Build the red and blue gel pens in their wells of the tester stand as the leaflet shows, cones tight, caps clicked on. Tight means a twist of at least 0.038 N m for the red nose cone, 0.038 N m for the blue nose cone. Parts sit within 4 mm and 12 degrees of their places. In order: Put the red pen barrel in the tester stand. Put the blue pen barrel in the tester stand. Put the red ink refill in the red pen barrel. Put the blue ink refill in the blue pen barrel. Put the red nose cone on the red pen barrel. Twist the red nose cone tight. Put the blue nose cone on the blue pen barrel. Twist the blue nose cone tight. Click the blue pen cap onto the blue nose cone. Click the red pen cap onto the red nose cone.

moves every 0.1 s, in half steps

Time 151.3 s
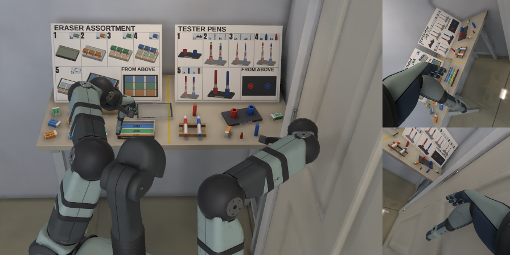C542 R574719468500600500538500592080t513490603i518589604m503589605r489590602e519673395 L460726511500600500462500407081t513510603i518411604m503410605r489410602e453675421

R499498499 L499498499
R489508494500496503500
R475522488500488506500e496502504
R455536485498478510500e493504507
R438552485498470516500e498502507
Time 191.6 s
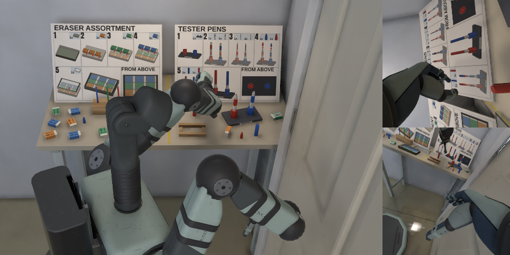C542 R548763452459591507525504597080t513490603i518589604m503589605r489590602e518677412 L511759605450561562454542422010t513479604i513448605m505464562r492467555e502696505

L405480500528434445500t499497500i499499500m500499500r500500501
L412476490526434444500t500495499i500501499r500500501e508512509
L414478483524434444500t499504501i498491502m500500501
L414478483524434444500i499495501
L414480483525434442500
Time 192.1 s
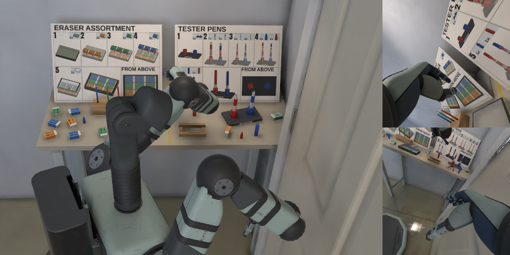C542 R548763452459591507525504597080t513490603i518589604m503589605r489590602e518677412 L488753602452574547532564430008t513475604i513447605m505463563r492466556e501697509

L414482483525432442500
L413480481524434444500
L411478483524434444500
L411478483524434444500e450474523
L414480483522434445500e446474519
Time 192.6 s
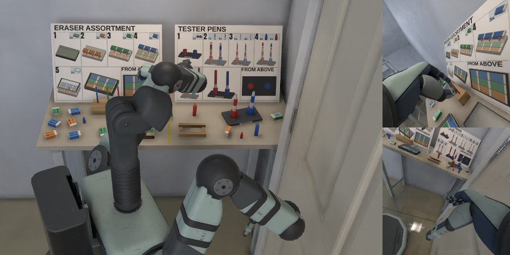C542 R548763452459591507525504597080t513490603i518589604m503589605r489590602e518677412 L465749598469586540590540483009t512476604i513446605m505463563r492466556e488690517

L418480482522436445500e436470517
L420482483522438445500e428468514
L425486483521442449500e433472506
L432494485518450458500e435480507
L451512492513466471500
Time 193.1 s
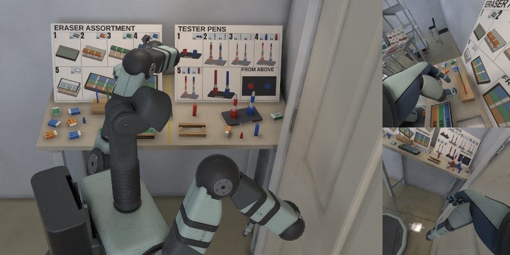C542 R548763452459591507525504597080t513490603i518589604m503589605r489590602e518677412 L446746594487588546593495536009t512476604i513446605m505463563r492466556e469682520

L467532501507480482500
L483532503503490492500
L493522501
L499510499
hold
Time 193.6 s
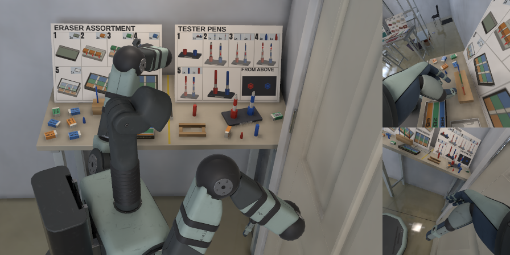C542 R548763452459591507525504597080t513490603i518589604m503589605r489590602e518677412 L443753595489588547590489542009t512476604i513446605m505463563r492466556e462683524

L499498499
hold
hold
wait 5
L501498496
hold
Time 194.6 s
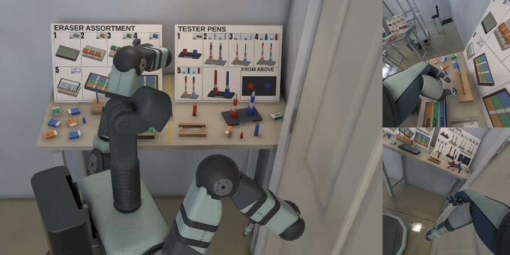C542 R548762452459591507525504597080t513490603i518589604m503589605r489590602e518677412 L443753595489588547590489542009t512476604i513446605m505463563r492466556e463683524

L499496496
hold
hold
L494516508
L491532520501500501500
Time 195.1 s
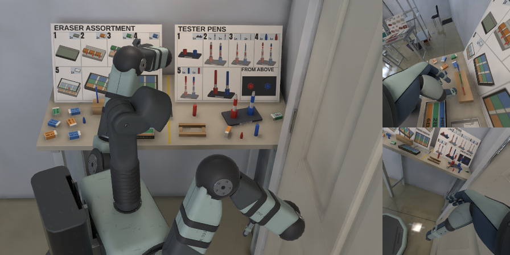C542 R548762452459591507525504597080t513490603i518589604m503589605r489590602e518677412 L442754596489588547590489542009t512476604i513446605m505463563r492466556e462683525

L490538524
L493534521
L495526515
L494518508
hold
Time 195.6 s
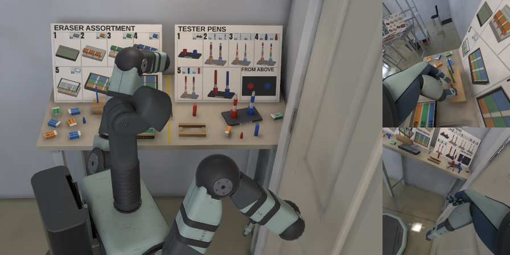C542 R548763452459591507525504597080t513490603i518589604m503589605r489590602e518677412 L441762601488587547590489542009t512476604i513446605m505463563r492466556e462688531

L499500499
hold
hold
L499498499
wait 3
L501496496
hold
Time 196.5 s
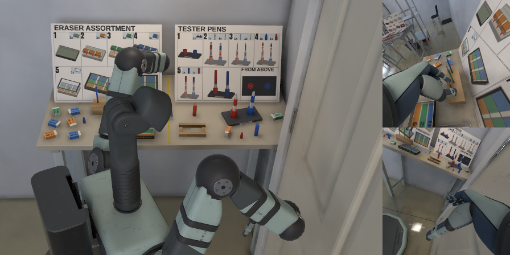C542 R548762452459591507525504597080t513490603i518589604m503589605r489590602e518677412 L441763601488587547590489542009t512476604i513446605m505463563r492466556e463689531

L503496497
hold
hold
hold
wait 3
L487498490t500497500i500502500
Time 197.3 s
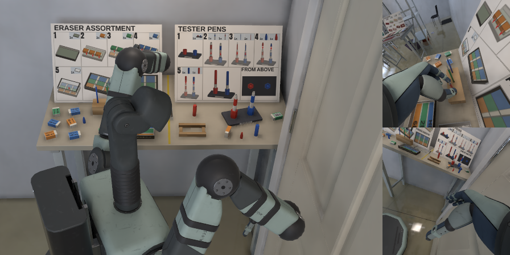C542 R548763452459591507525504597080t513490603i518589604m503589605r489590602e518677412 L441762601488587547590489542009t512476604i513446605m505463563r492466556e463689531

L476498484t500496500i500504500
L482498487
Lt500501500i500504500
L500498497i500504500
Li500504500
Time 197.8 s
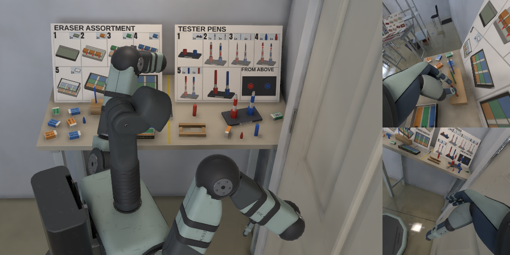C542 R548763452459591507525504597080t513490603i518589604m503589605r489590602e518677412 L438762600488587547590489542005t512475604i513452605m505463562r492466556e460687530

Li500504500
Li500505500
hold
Lt501496500i501503499m500500499r500500499
Lt500499500m500500499r500500499
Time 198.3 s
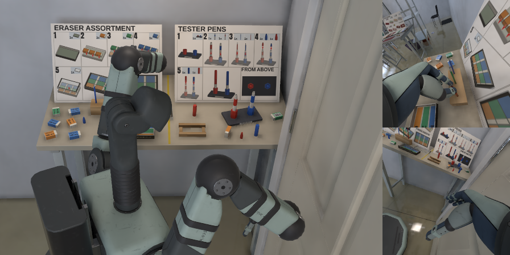C542 R548762452459591507525504597080t513490603i518589604m503589605r489590602e518677412 L438762600488587547590489542001t513474604i514458605m505463562r492466555e460687530

Lt500497500m500500501
Li500502499m500500501
Lm500500499r500500499
L499490499i500502500m500500498
L501466499m500500498r500500499
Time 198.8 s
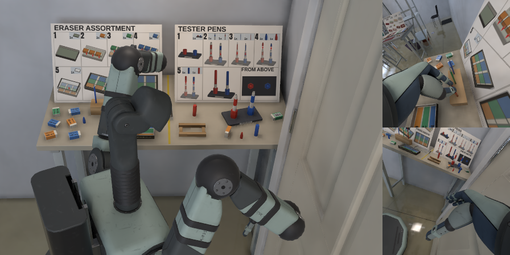C542 R548763452459591507525504597080t513490603i518589604m503589605r489590602e518677412 L438761600488588547590489542000t512473604i514457605m505463561r492466554e460687530

L506446497
L513436496500506500500t500498499i500503499m500500499
L534440495500520500500
L571450493500540500500
L599464490500556500500
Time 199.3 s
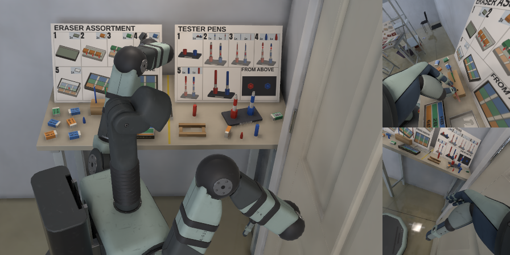C542 R548762452459591507525504597080t513490603i518589604m503589605r489590602e518677412 L450747599498588548597489522000t512473604i514458605m505463560r492466554e464682521

L609472489500564500500
L610478491500568500500
L613480494500568500500i500501500
L615480495500566500500t500498500m500500501
L617478495501566499500i500502499
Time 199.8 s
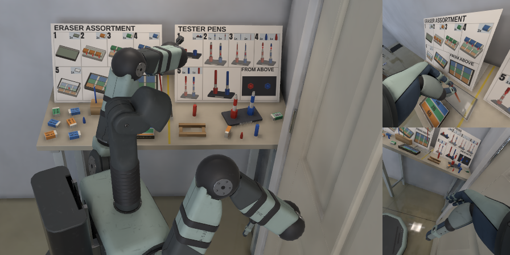C542 R548762452459591507525504597080t513490603i518589604m503589605r489590602e518677412 L482741598526588540592490462000t512474604i514458605m505463560r492466554e464676510

L619478494500568497500
L619478494499568499500
L619476494500568500500
L622474491500568500500
L623470492501566499500
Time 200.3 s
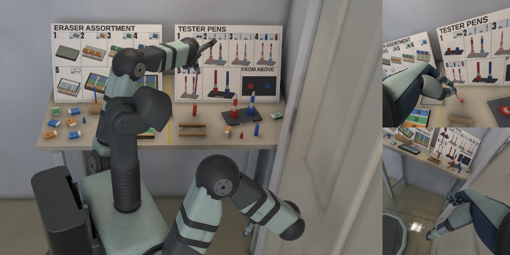C542 R548763452459591507525504597080t513490603i518589604m503589605r489590602e518677412 L516735595545588516551490415000t512475605i515460604m505463561r492466554e464676510

L622468494500566497500
L616470494499562499500
L603476495500556500500
L588486496501546499500
L569494497500538497500
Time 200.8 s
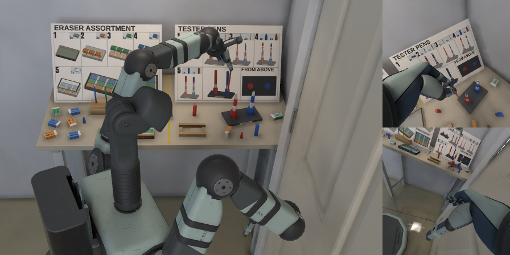C542 R548763452459591507525504597080t513490603i518589604m503589605r489590602e518677412 L544729594547588492503490401000t512475605i515460604m505463561r492466554e471682517

L550502497499528499500
L528510495499516499500
L514510495
L504506496501502499500
hold
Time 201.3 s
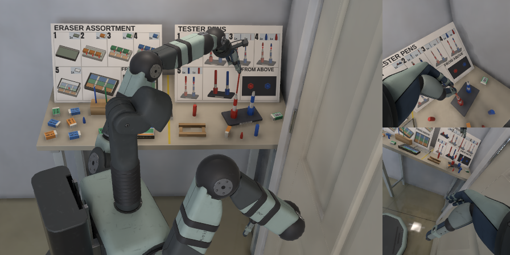C542 R548763452459591507525504597080t513490603i518589604m503589605r489590602e518677412 L550732593546588487491489401000t512475605i515460604m505463561r492466554e474685521

hold
hold
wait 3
L499504499504500499500
L497512500509500497500
L497508497507500499500
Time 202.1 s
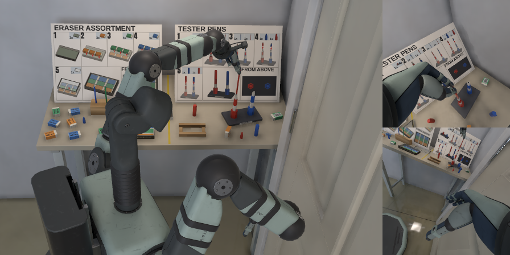C542 R548763452459591507525504597080t513490603i518589604m503589605r489590602e518677412 L550733593547587489492492401000t512475605i514460604m505463561r492466554e473685521

hold
hold
L499498499
hold
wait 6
L497500497
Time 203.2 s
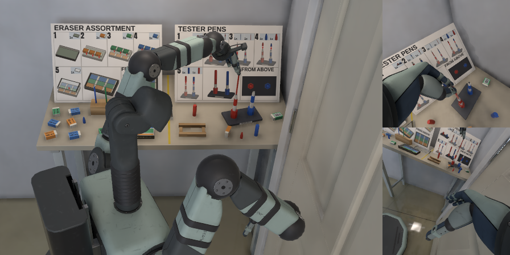C542 R548763452459591507525504597080t513490603i518589604m503589605r489590602e518677412 L550734593547588490492494401000t512475605i514460605m505463561r492466554e473684521

L496500496501500499500
L499500496
L499502496
L500508497
L500508497
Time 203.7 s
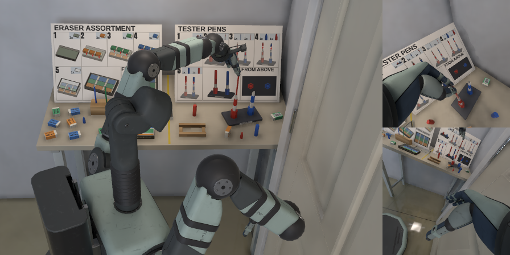C542 R548762452459591507525504597080t513490603i518589604m503589605r489590602e518677412 L550735593548587491492494401000t512475605i514460605m505463561r492466554e473684521

L500506497
hold
hold
hold
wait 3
L500522497
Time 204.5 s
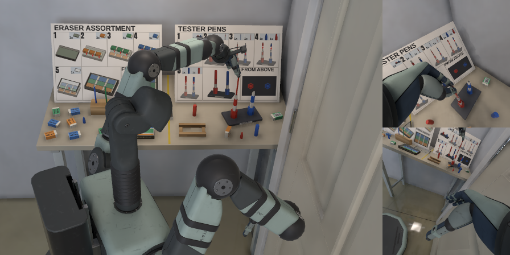C542 R548763452459591507525504597080t513490603i518589604m503589605r489590602e518677412 L550736593548587491492494401000t512475605i514460605m505463561r492466554e473684521

L500548497
L499566496499500499500
L497570494
L497564494
L497556497t501497499i500500501
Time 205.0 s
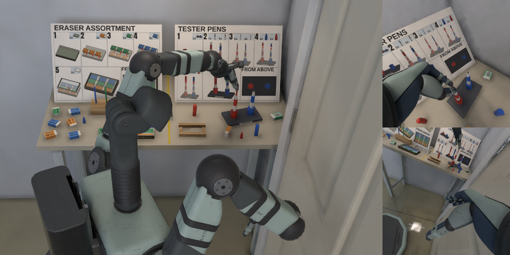C542 R548763452459591507525504597080t513490603i518589604m503589605r489590602e518677412 L550752593548587490492494401000t512473605i514458605m505463561r492466554e473687525

L497540497
L497524494
L499508496i500503499
hold
hold
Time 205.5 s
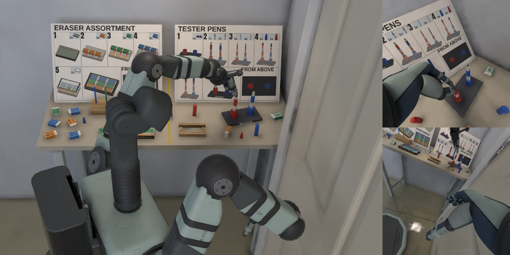C542 R548762452459591507525504597080t513490603i518589604m503589605r489590602e518677412 L550758593548587490492494401000t513472604i514456606m505463561r492466554e474689527

hold
Li500502500
Lt500499500i500499500
Lt500501500
Li500499500
Lt500502500i500498500
L499498496t500502500i499497500
Lt500505500i499493499
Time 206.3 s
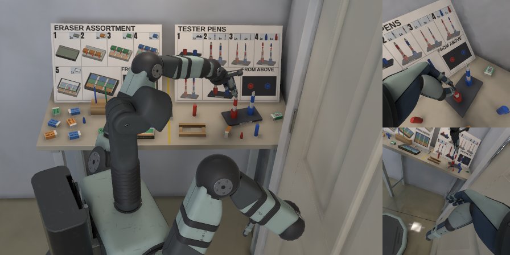C542 R548763452459591507525504597080t513490603i518589604m503589605r489590602e518677412 L550758593548587490492494401001t513474604i514456606m505463561r492466554e474689527

Lt500503500i499492499
Lt500501500i499492497
L499498499i499495499
Lt500499500i499496501m500500501r500500501
Li500498502
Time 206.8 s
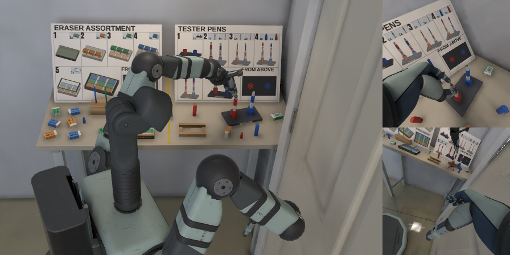C542 R548763452459591507525504597080t513490603i518589604m503589605r489590602e518677412 L550758593548587490491494401008t513476604i513447604m505463561r492466554e474689527

Lr500500501
Li500501500r500500501
hold
L499484499t500501501i500499500
L499460499i500499500
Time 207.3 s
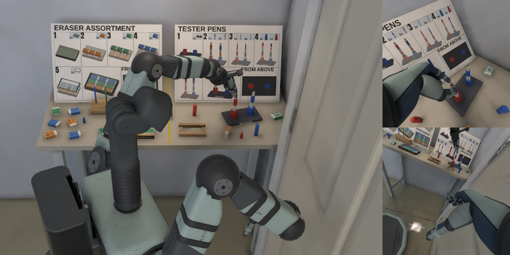C542 R548763452459591507525504597080t513490603i518589604m503589605r489590602e518677412 L550758593548587490491493401009t513476604i513446605m505463562r492466555e474689527

L480446497501496501500
L446448496501488501500
L414462497501480501500
L388478499503472500500e447464468
L376492501501470501500
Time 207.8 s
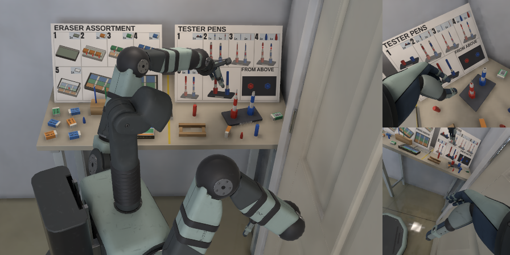C542 R548762452459591507525504597080t513490603i518589604m503589605r489590602e518677412 L533747593549587498506495400010t512476605i513445605m505463562r492466555e464681520

L374496496503470503500
L374498494503468503500e478468440
L371496491503468503500e521468413
L370492489503468503500e537476414
L369494491503468503500e529488435
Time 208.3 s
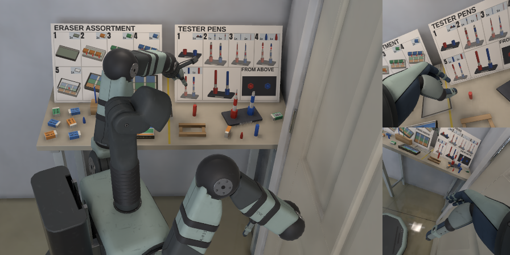C542 R548763452459591507525504597080t513490603i518589604m503589605r489590602e518677412 L499746593545588514534498406010t512476605i513445605m505463562r492466555e460673502

L367498495503468503500e518494458
L364502498501470501500e523498472
L366500499501470501500e537504484
L371496499501468504500e548512495
L377494499501468504500e551516512
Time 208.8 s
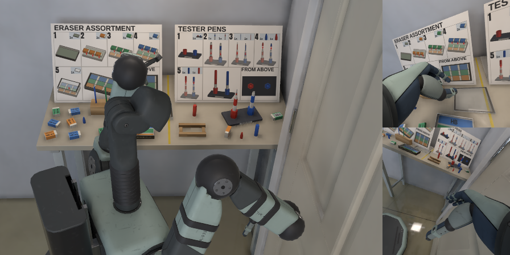C542 R548763452459591507525504597080t513490603i518589604m503589605r489590602e518677412 L463746593537589528560500420010t512476605i513445605m505463562r492466555e467673495

L376498501503468503500e549520531
L373500501504468501500e537522545
L371496499503468503500e508514545
L378494498503470503500e495512547
L391496497501474501500e488510542
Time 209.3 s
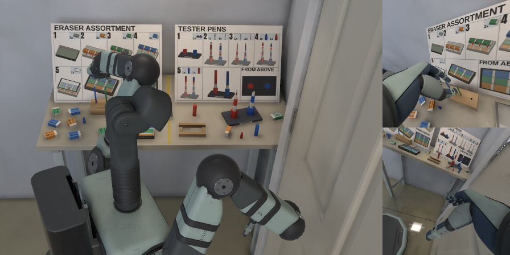C542 R548762452459591507525504597080t513490603i518589604m503589605r489590602e518677412 L429746594526588539580503440010t512476605i513445605m505463562r492466555e473677505

L419506500501480501500
L450524503501488501500
L476532504501492501500
L491528503
L497516500
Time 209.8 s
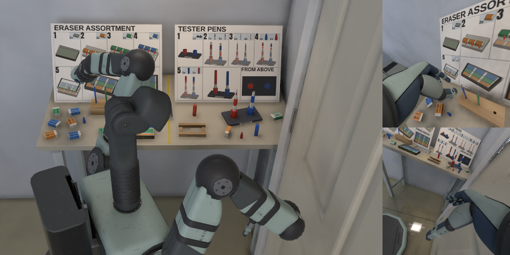C542 R548762452459591507525504597080t513490603i518589604m503589605r489590602e518677412 L417751595520588542586504450010t512476605i513445605m505463562r492466555e470679514

hold
L500500497
hold
hold
hold
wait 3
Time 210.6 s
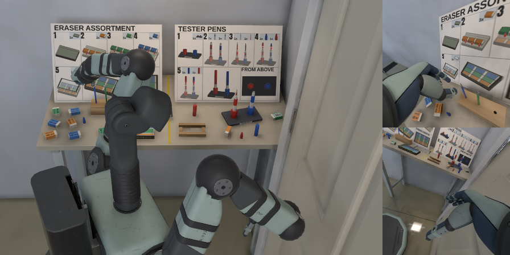C542 R548762452459591507525504597080t513490603i518589604m503589605r489590602e518677412 L417752595520588542586504450010t512476605i513445605m505463562r492466555e469679514

L501514507
L505530517
L510538519
L512534516
L507526510
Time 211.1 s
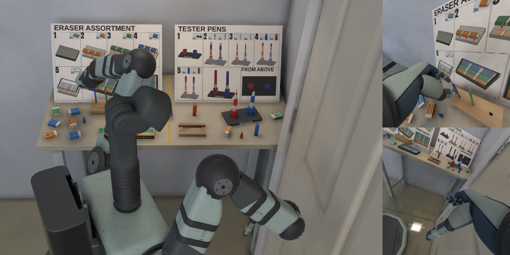C542 R548763452459591507525504597080t513490603i518589604m503589605r489590602e518677412 L419760599520588542586504450010t512476605i513445605m505463562r492466555e470683520

L503516506
L501508501
hold
hold
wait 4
L497496497t500495500i500503500
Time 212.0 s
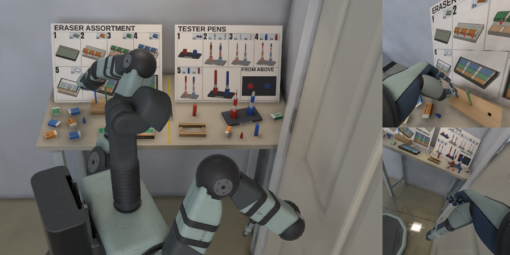C542 R548762452459591507525504597080t513490603i518589604m503589605r489590602e518677412 L419762600520588542586504450010t512476605i513445605m505463562r492466555e470684522

L496496499t500493500i500505500
Li500505500
Lt500494500i500505500
Lt500494500i501505500
Lt500494500i501505500
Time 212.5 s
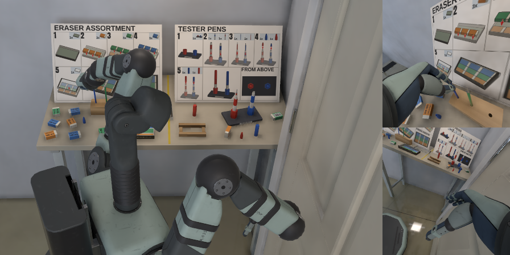C542 R548763452459591507525504597080t513490603i518589604m503589605r489590602e518677412 L419762600520588543586504450000t512468605i513452606m505463562r492466555e470684522

L499494499t500497499i500503499
L499476499t500497498m500500499r500500499
L500452500
L503436503498502507500
L508428509493502518500m500500499r500500499
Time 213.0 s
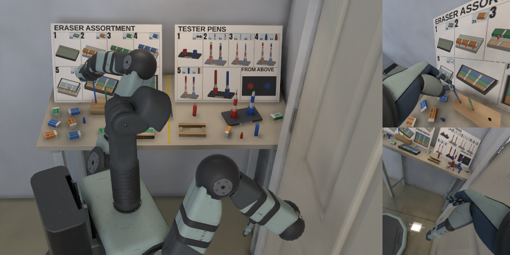C542 R548762452459591507525504597080t513490603i518589604m503589605r489590602e518677412 L419752601517589541586507449000t512467604i513452606m505463561r492466554e471682518

L528428529481504544500e579534496
L551432550472506569500
L570436563467506581500t501498500
L575438564466506583500
L587442552468512573500
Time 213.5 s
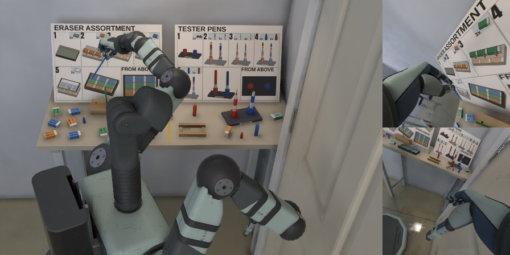C542 R548763452459591507525504597080t513490603i518589604m503589605r489590602e518677412 L434734615458589516566542437000t513468605i513452606m505463560r492466554e494699522

L598450539471516559500
L613464516478520532500
L622478497486522505500
L625484480493524484500
L622488471496526473500
